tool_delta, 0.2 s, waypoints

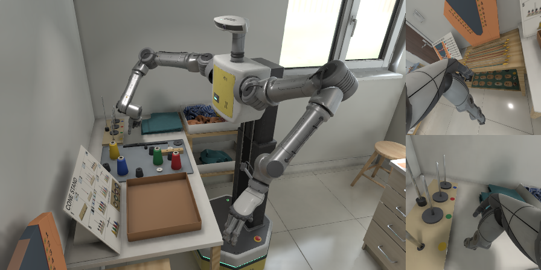R -447 885 1646, -32 95 4, 16 1 99, 41, tips 12 11 134, 16 90 135, 7 47 79, -11 43 70. L 133 735 686, 0 100 0, 67 0 74, 104, tips 9 10 133, 25 -112 135, 6 -113 135, -11 -113 131. Base. Camera 948, 1 49 87, 100 -2 0

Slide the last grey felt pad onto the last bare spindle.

R450496481497497508501t501500500i500500500m500501501r500500501 L500500500500500500500 B500500500
